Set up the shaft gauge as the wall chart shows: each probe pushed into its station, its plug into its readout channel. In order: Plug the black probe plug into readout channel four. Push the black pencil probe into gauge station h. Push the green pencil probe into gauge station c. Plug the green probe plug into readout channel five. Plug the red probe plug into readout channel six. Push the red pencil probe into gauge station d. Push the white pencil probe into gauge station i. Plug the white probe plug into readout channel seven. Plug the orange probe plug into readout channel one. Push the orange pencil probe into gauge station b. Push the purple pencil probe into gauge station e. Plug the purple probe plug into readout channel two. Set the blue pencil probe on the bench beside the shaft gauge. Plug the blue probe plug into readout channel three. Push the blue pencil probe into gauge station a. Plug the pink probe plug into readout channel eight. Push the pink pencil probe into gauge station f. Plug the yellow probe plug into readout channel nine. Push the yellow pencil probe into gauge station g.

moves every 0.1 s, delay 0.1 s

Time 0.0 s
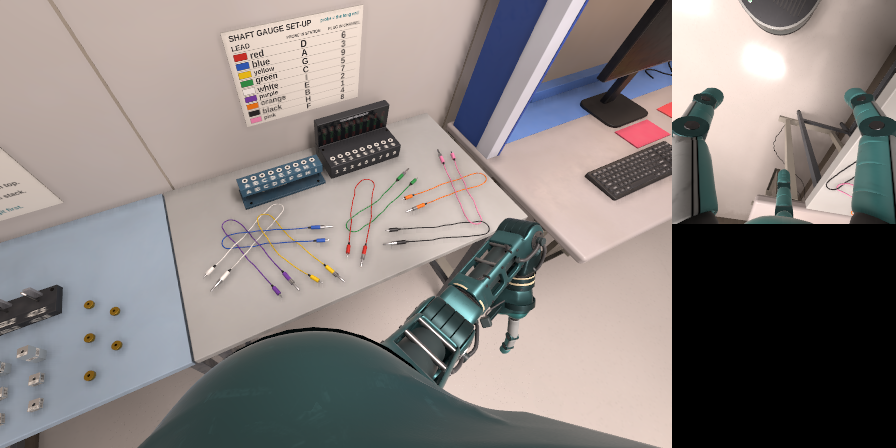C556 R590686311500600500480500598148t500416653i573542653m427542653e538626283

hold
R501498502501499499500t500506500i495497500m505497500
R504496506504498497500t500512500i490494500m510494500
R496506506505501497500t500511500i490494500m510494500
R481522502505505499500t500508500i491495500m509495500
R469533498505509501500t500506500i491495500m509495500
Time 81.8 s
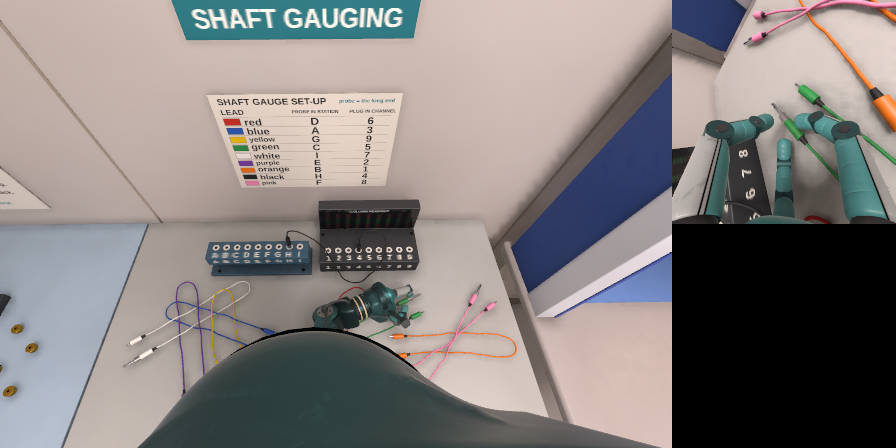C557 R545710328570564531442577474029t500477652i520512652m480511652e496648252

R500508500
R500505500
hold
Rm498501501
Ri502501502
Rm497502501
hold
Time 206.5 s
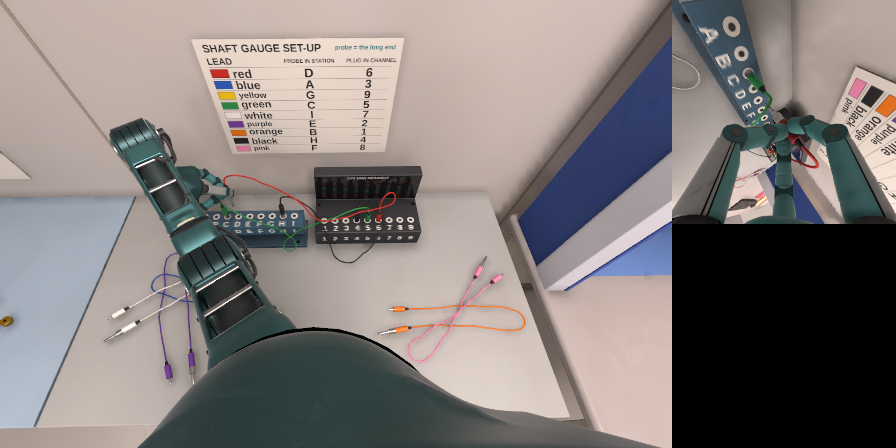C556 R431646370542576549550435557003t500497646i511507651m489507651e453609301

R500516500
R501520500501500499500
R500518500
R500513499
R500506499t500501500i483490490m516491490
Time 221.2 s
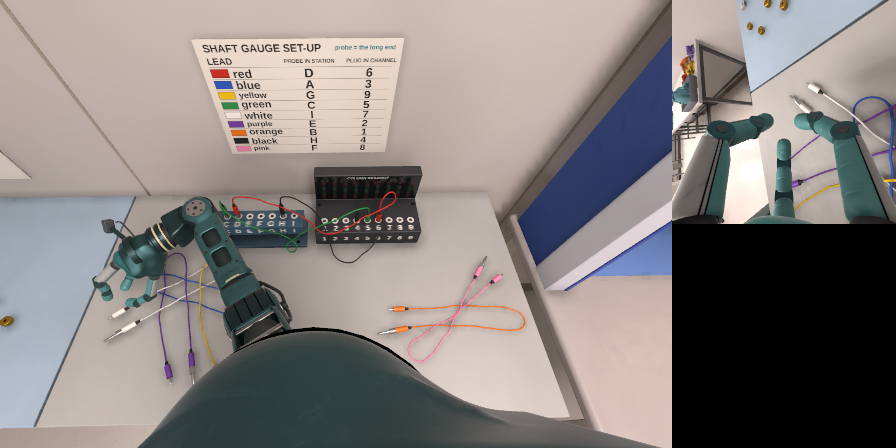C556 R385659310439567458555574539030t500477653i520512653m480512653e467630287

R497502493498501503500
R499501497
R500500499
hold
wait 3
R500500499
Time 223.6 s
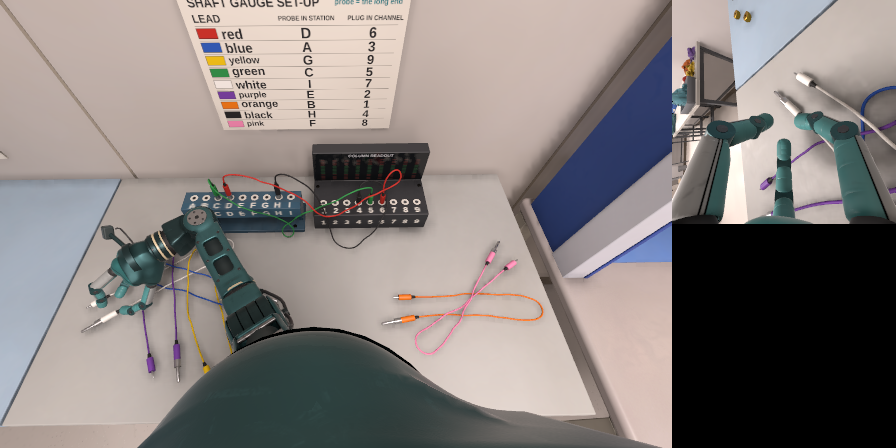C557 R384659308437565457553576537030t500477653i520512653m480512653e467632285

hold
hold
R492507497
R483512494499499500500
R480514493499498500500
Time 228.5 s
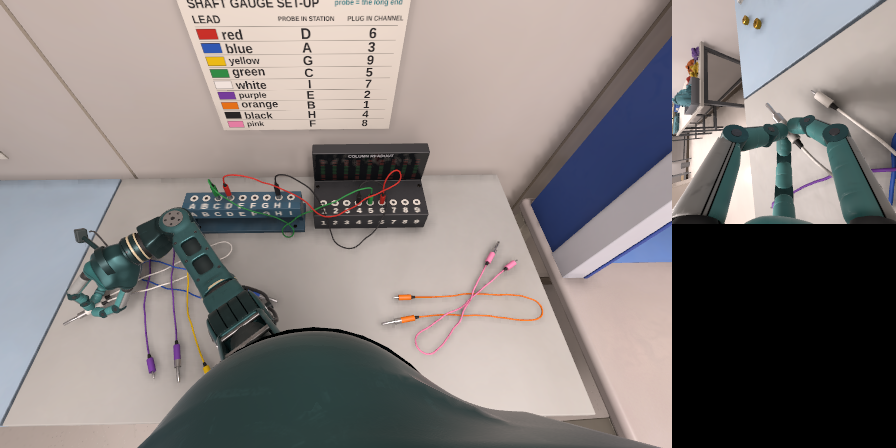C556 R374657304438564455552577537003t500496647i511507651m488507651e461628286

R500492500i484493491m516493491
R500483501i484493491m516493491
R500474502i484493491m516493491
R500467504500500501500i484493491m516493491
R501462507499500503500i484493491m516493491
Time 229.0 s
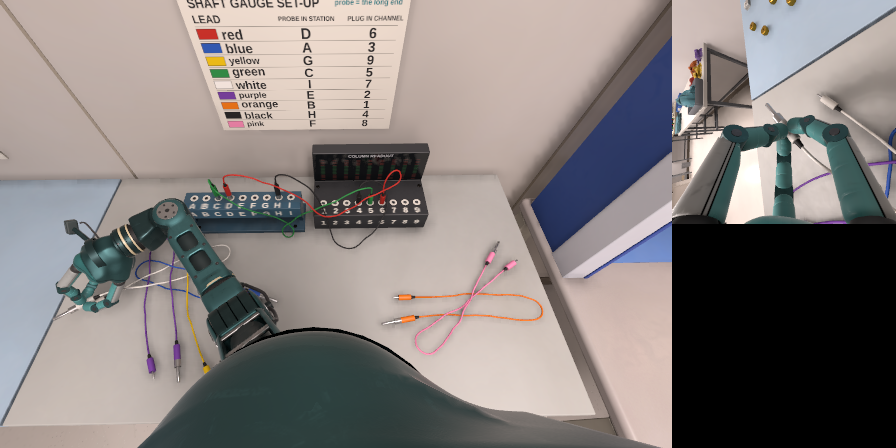C556 R374646305437564455552577537003t500496647i511507651m488507651e461628287

R502459510499500504500i484493491m516493491
R504458512499500504500i484493491m516493491
R505459512498500504500i484493491m516493491
R506459512498500504500i484493491m516493491
R507460512499500504500i484493490m516493490
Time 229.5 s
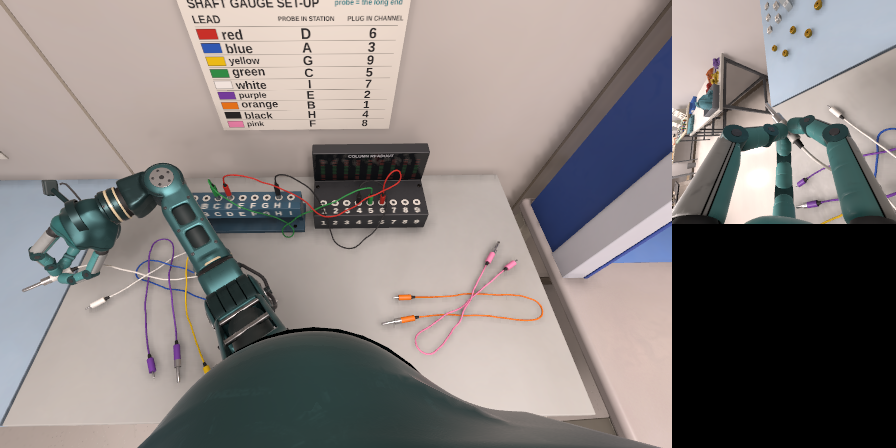C557 R376624311433558454546581535003t500496647i511507651m488507651e460623293

R508460511499500505500i484493490m516493490
R509460512499500505500i484493490m516493490
R509460511499499504500i484493491m516493491
R510459510500499504500i484493491m516493491
R510460510500499504500i484493491m516493491
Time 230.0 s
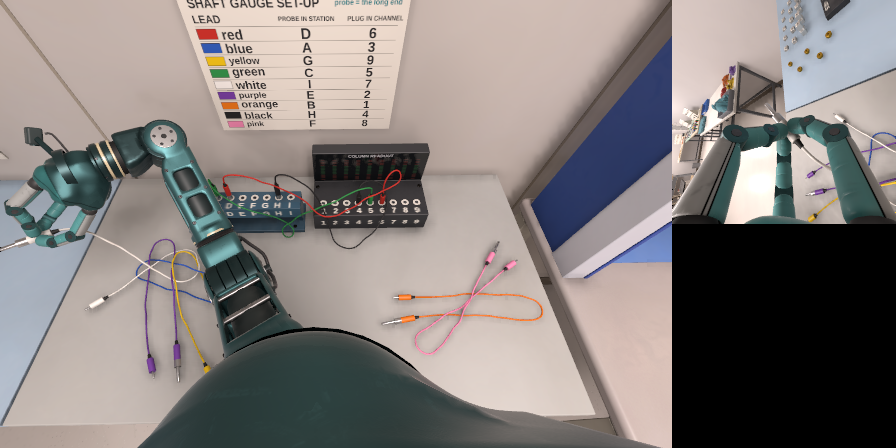C557 R381601317429552453539585535003t500496647i511507651m488507651e461615300

R511460510499500504500i484493490m516493490
R511460510499500504500i484493490m516493490
R510459509499500504500i484493490m516493490
R510459509499500504500i484493490m516494490
R509460509499500504500i484493490m516494490
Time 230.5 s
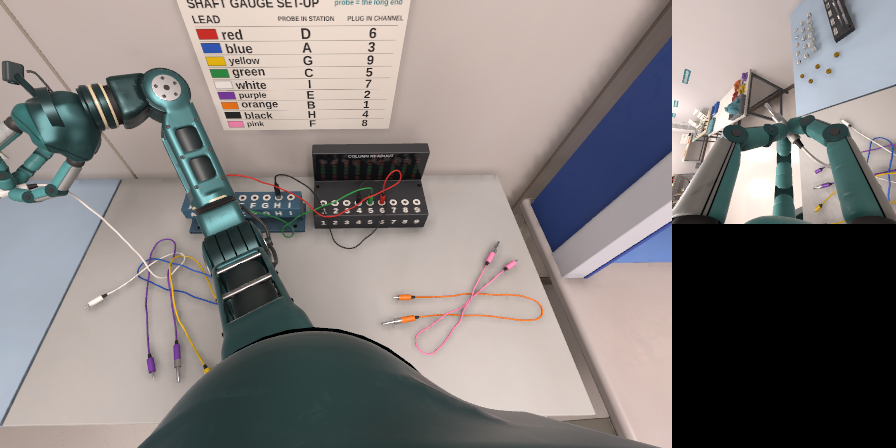C557 R386579322425546452533588533003t500496647i511506651m488507651e461606308

R509459509498500505500i484494490m516494490
R509459509498500505500i484494491m516494491
R509460509499500504500i484494491m516494491
R510459509499501504500i484494491m516494491
R510459508499501504500i484494491m517494491
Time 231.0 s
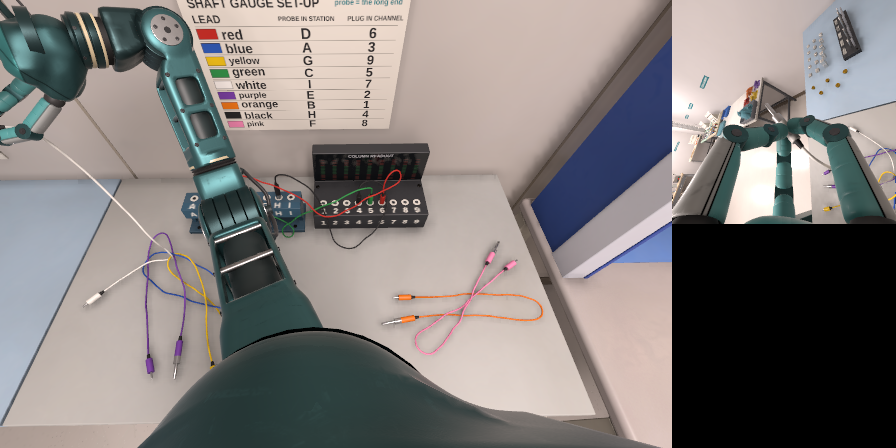C557 R391557327422539451526592531003t500496647i511507651m488507650e463593316

R510459507499501504500i483494491m517494491
R511460507499501504500i483494491m517494491
R512460507499500504500t500500501i483494491m517494491
R512459507499500504500i483494490m517494490
R512459506499501504500i483494490m517494490
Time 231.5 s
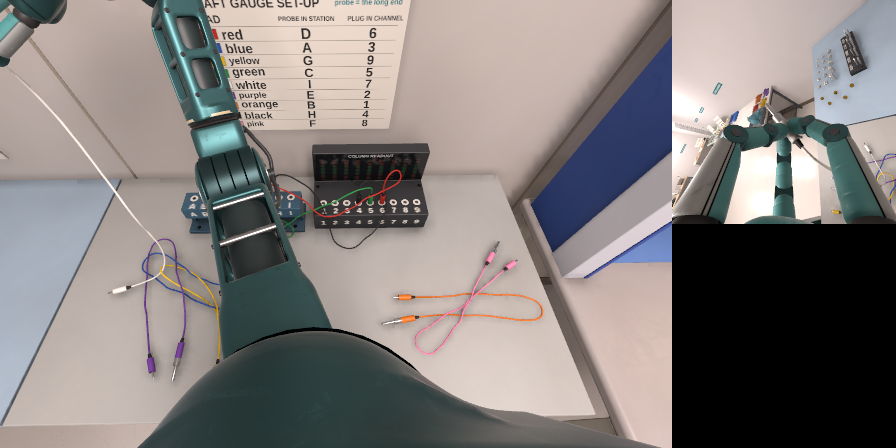C557 R397534331419532451519594529003t500496647i511507651m488507651e465579321

R512460505499501504500t500500499i483494490m517494490
R512459505498501504500i483494490m517494490
R512459505498502504500i483494491m517494491
R512460504499502504500i483494490m517494490
R512460504499501505500i483494490m517494490
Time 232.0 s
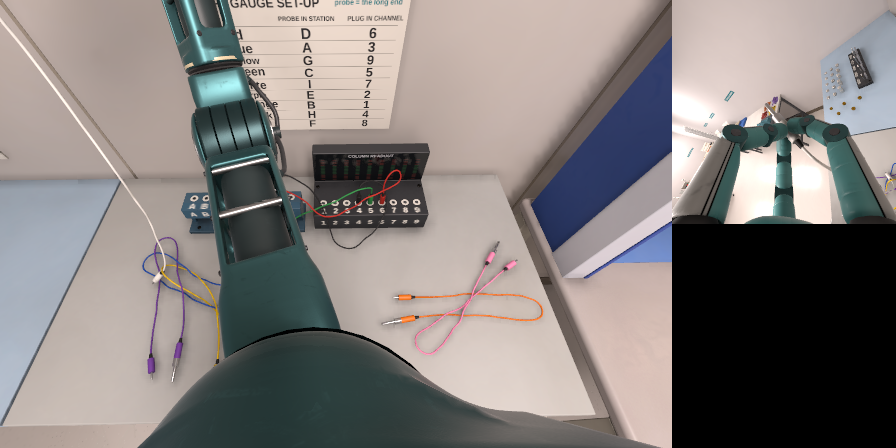C557 R403514334416525452514595526003t500496647i511507651m488507651e468566324

R513459504499501505500i483494491m517494491
R513459503498502504500i483494491m517494491
R513460502498502504500i483494491m517494491
R512464502498502504500i483494490m517494490
R510469501499502503500i483494490m517494490
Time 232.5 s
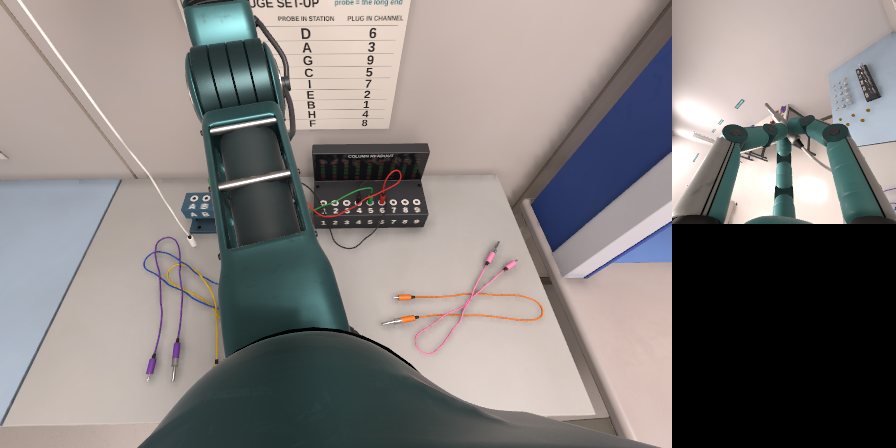C556 R411490336413517454506597523004t500496647i511507651m488507651e474547324

R508475501499502503500i483494490m517494490
R506481500i483494490m517494490
R504488500499501502500i483494490m517494490
R503492500i483494490m517494490
Ri483495490m517494490
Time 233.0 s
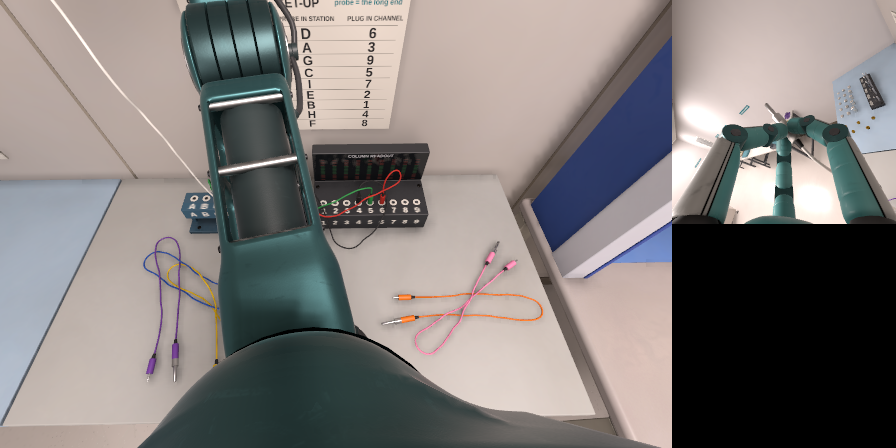C556 R414481336412513455503598521003t500496647i511506651m488507651e476540323

Rt500500501i483495490m517494490
Ri483495491m517494491
Ri483495490m517494490
Ri483495490m517494490
Ri483495490m517494490
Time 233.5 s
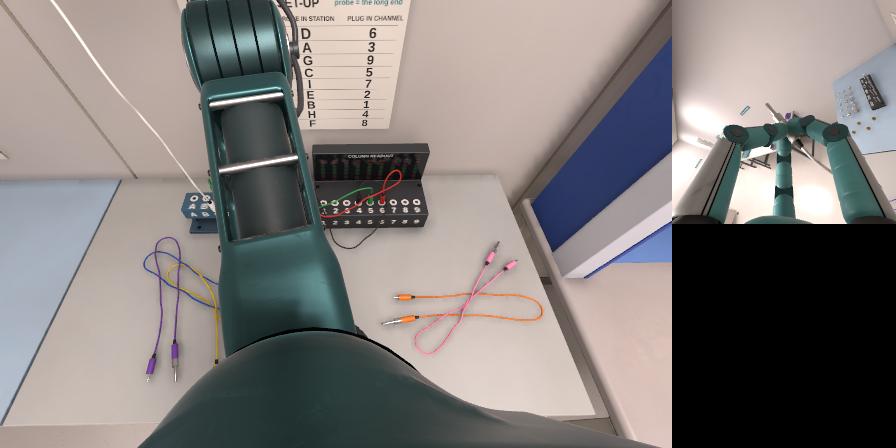C557 R414481336411513455503598521003t500496647i511506651m488507651e476540323

Ri483495490m517494490
Ri483495490m517494490
R500502499i483495490m517494490
R500510496501498500500i483495490m517494490
R501518494501495500500i483495490m517494490
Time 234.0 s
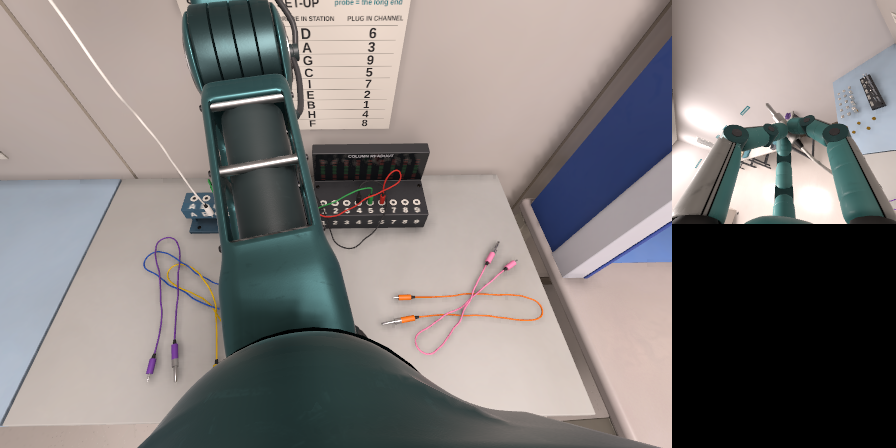C556 R414482336412513454503598522003t500496647i511506651m488507651e476542324

R501522493501494500500i483495490m517494490
R501524492501494500500i483495490m517494490
R501526490501494500500i483495490m517494490
R502527489501494500500i483495490m517494490
R502528488501494500500i483495491m517494490
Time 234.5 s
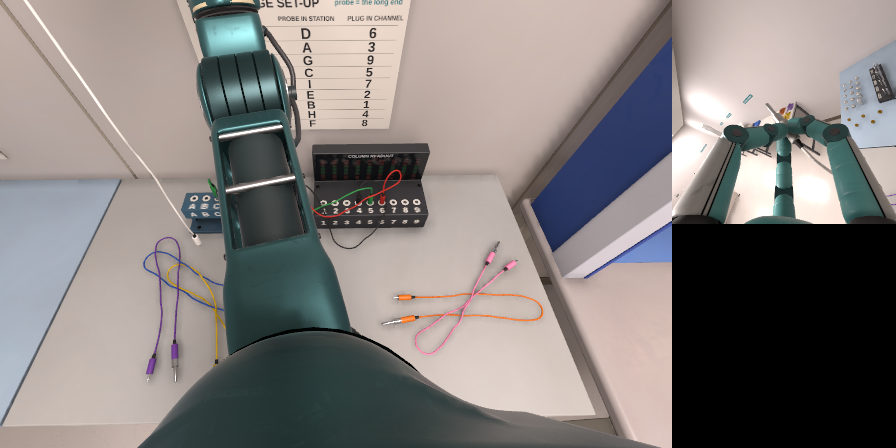C557 R415496330417514446500597524003t500496647i511506651m488507651e474556326

R503531487500493500500i483495491m517494490
R503538483500492500500i483495491m517494490
R503544480501491500500i483495490m517494490
R503546477501490499500i483495490m517494490
R503546476500489499500i483495490m517494490
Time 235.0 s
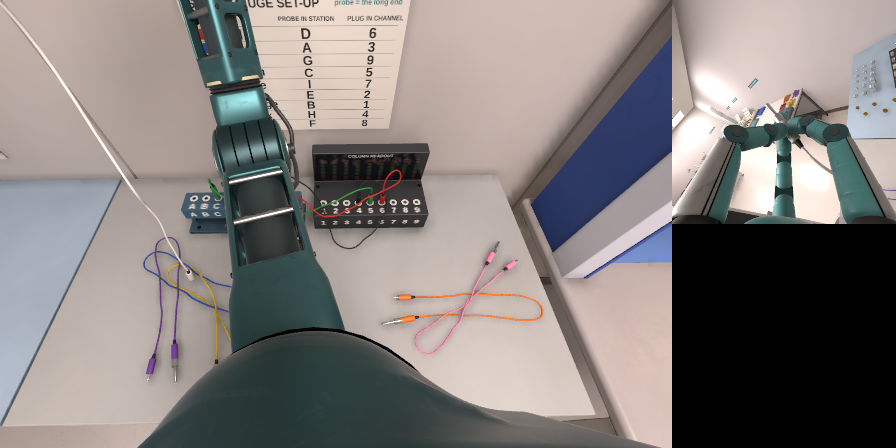C557 R417517320426514434497597525003t500496647i511506651m488507651e471578324

R502546475499490499500i483495490m518494490
R501546474499490499500i483495491m518494490
R500545474499490498500i483495491m518494490
R500545474499490498500i483495491m518494490
R500545474499490498500i483495490m518494490
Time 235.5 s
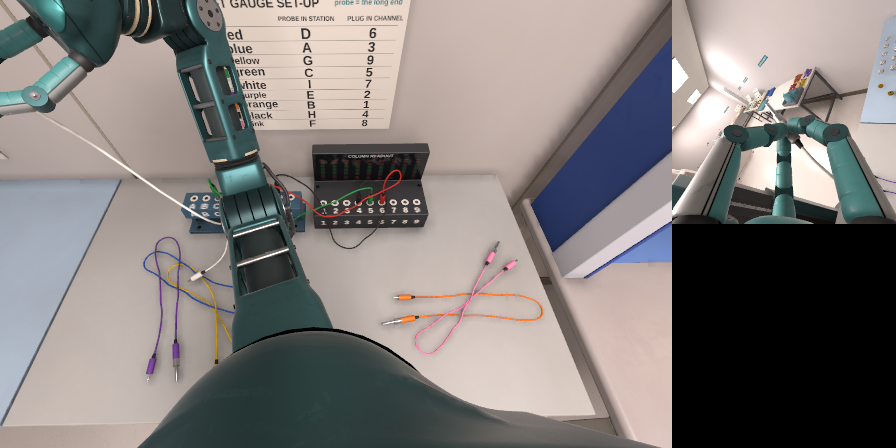C557 R417540307438514423495597522003t500496647i511507651m488507651e468597317

R501545473499490498500i483495490m518494490
R501544473499491498500i482495490m518494490
R501544473499491498500i483495490m518494490
R502544473499490498500i483495491m518494490
R502544472499490498500i483495491m518494490
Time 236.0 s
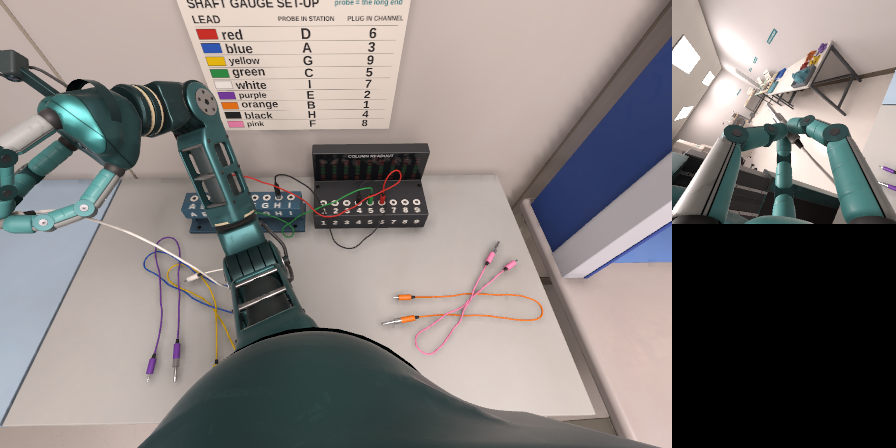C556 R418564292453514413494598519003t500496647i511507651m488507651e467616303

R502543471499491499500i483495490m518494490
R502541472499492499500i482495490m518495490
R502537475499493498500i482495490m518495490
R502532478499493498500i483495490m518495490
R503525483499495499500i483495490m518495490
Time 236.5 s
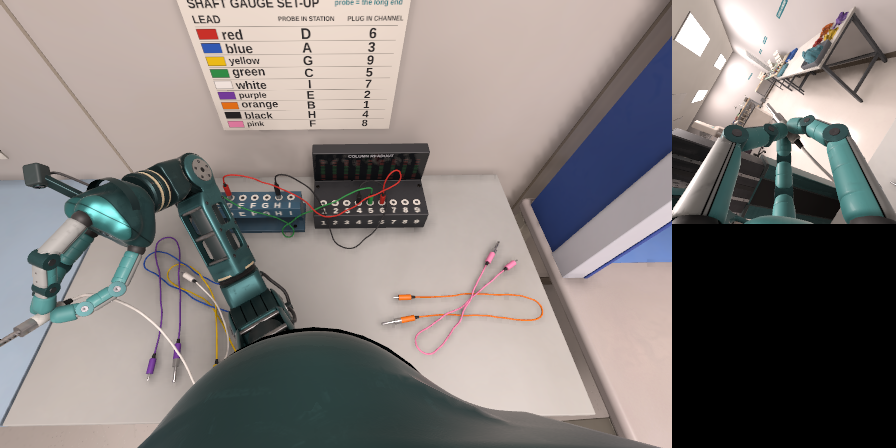C556 R420588276468512406495599515003t500496647i511507651m488507651e469632286

R502518487500496499500i482495491m518495490
R501512492i483495491m518495490
R501507495500499499500i483495491m518495490
R501503498i482495490m518495490
Ri482495490m518495490
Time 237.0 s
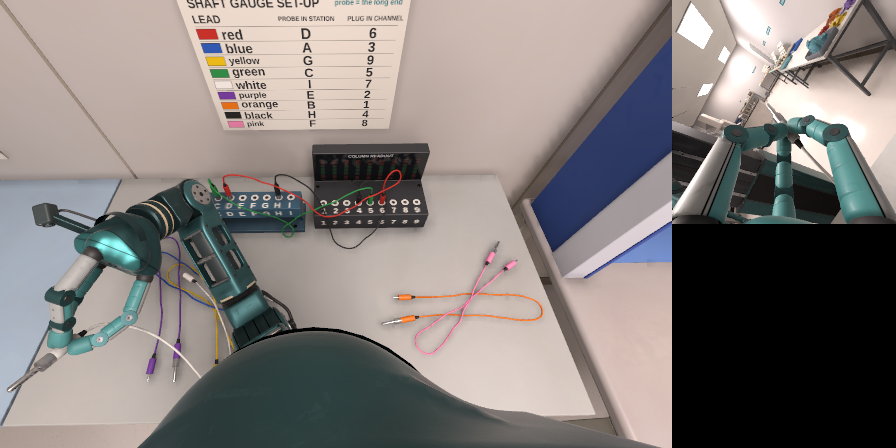C556 R421594272472512405495599514003t500496647i511507651m488507651e470635281

Ri482495490m518495490
Ri482495490m518495490
Ri482495490m518495490
R500499500i482495490m518495490
R500496500i482495490m518495490e499496500
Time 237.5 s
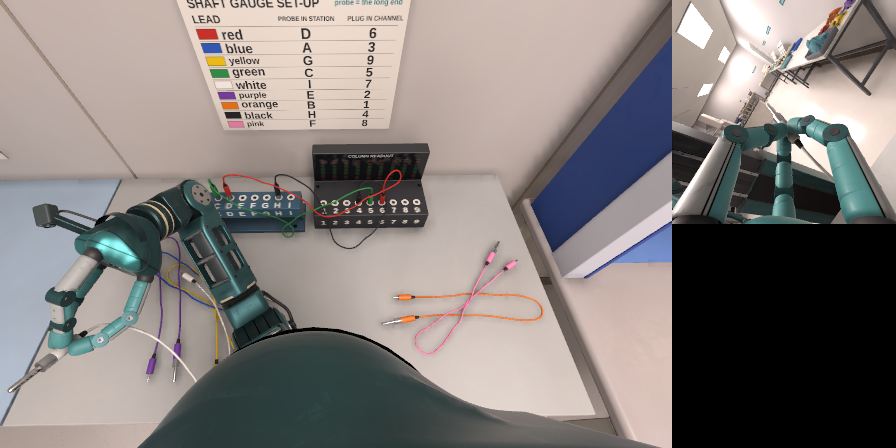C556 R421594272472512405495599514003t500496647i511507651m488507651e470635281

R500490500i482495490m518495490e499490500
R500484500i482495490m518495490e500483500
R500478500i482495490m518495490e499479500
R500473499i482495490m518495490e498477502
R500474499i482495490m518495490e499478502
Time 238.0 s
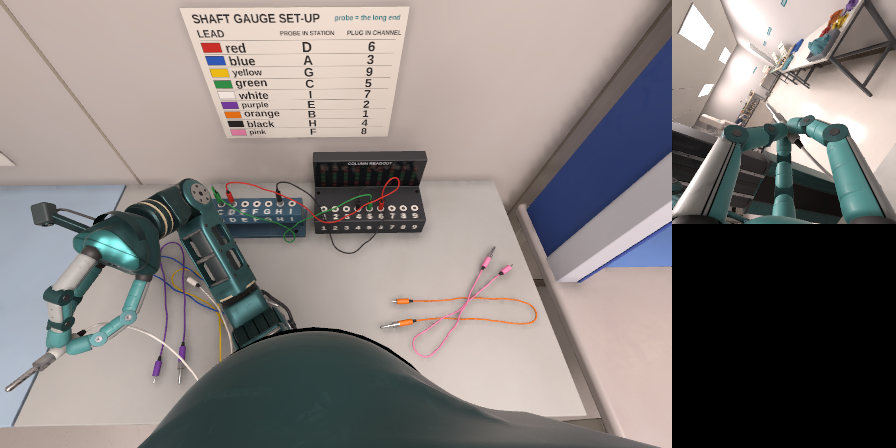C556 R421593272472512405495599514003t500496647i511507651m488507651e470634282

R500478500i482495490m518495490e499479501
R500480501i482495490m518495490e500480500
R500480500i482495490m518495490e500480500
R500481500i482495490m518495490e500480499
R500480500i482495490m518495490e500479500
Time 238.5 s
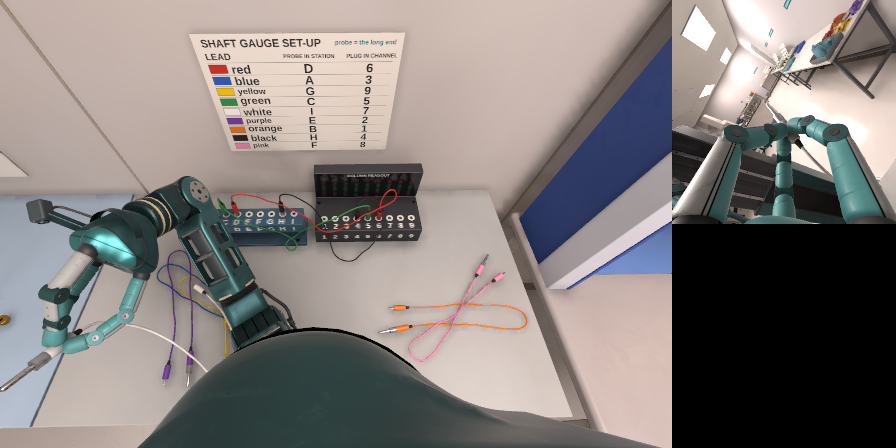C557 R421592272472512405495599514003t500496647i511507651m488507651e469634282

R501480500i482495490m518495490e500479500
R501479500i482495490m518495490e500479500
R500479500i482495490m518495490e500479500
R500479500i482495490m518495490e499479500
R500480500i482496490m518495490e500480500
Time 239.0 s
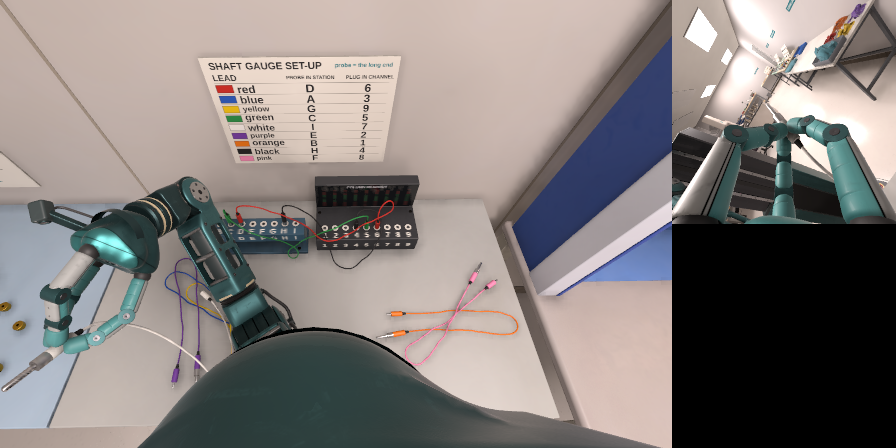C556 R421592272472512405495599514003t500496647i511507651m488507651e470635282

R500484500i482496490m518495490e500481499
R500491500i482496490m518495490e501486498
Ri482496490m518495490
Ri482496490m518495490
R500499500i482496490m518495490
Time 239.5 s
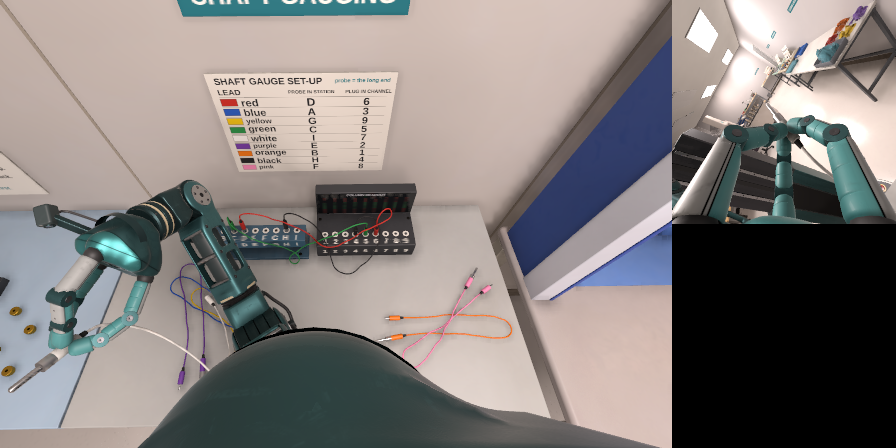C556 R421594272472512405495599514003t500496647i511507651m488507651e470635281

Ri482496490m518495490
Ri482496490m518495490
Ri482496490m518495490
Ri482496490m518495490
Ri482496490m518495490
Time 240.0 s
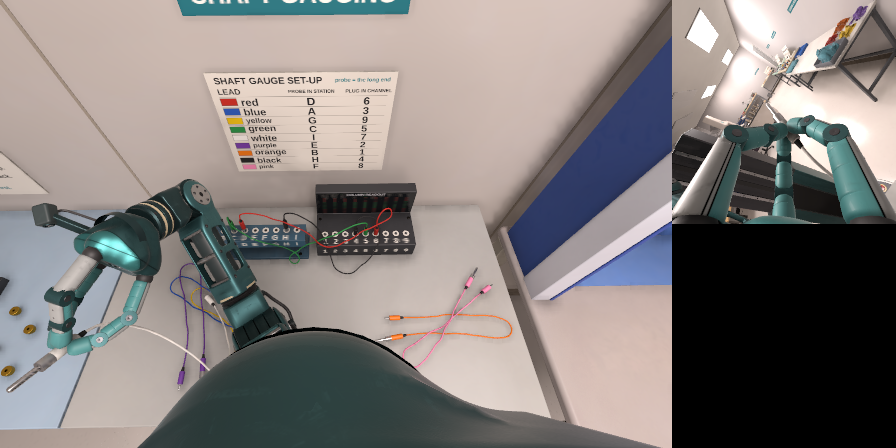C556 R421594272472512405495599514003t500496647i511507651m488507651e470635281

Ri482496490m518495490
Ri482496490m518495490
R499503500502501500500i482496490m518495490
R497511499506503501500i482496490m518495490
R494520499511506501500i482496490m518495490
R490529500516509501500i482496490m518495490
R488535502520512501500i482496490m518495490
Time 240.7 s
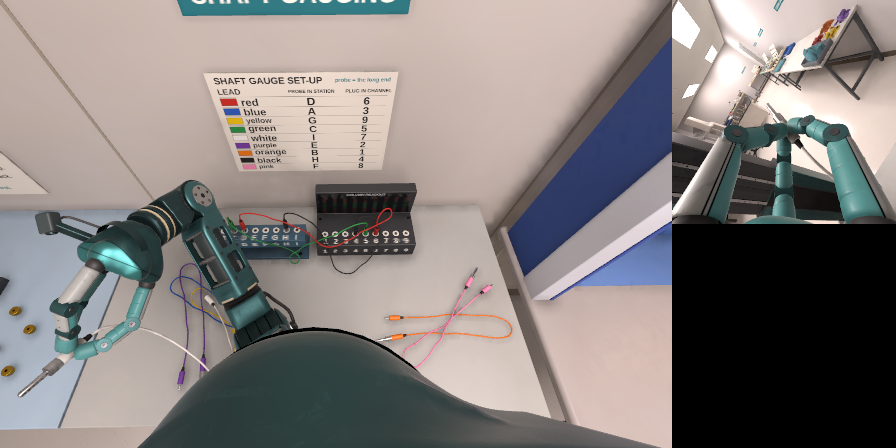C556 R418603272464526411496595530003t500496647i511507651m488507651e471635281

R486539504522514501500i482496490m518495490
R486542507524514501500i482496491m518495490
R487542510525514501500i482496491m518495490
R488542513525514501500i482496490m518495490
R490542516525513501500i482496490m518495490
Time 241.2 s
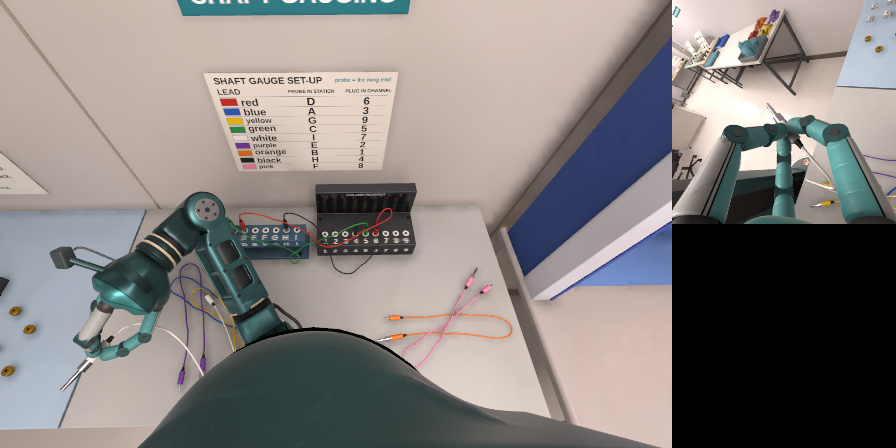C556 R410626277443559442507573568003t500496647i511507651m488507651e475639275

R494542517526511501500i482496490m518495490
R498542517527510501500i482496490m518495490
R502541518527509500500i482496490m518495490
R507541519527506500500i482496490m518495490
R511539520528504499500i482496490m518495490
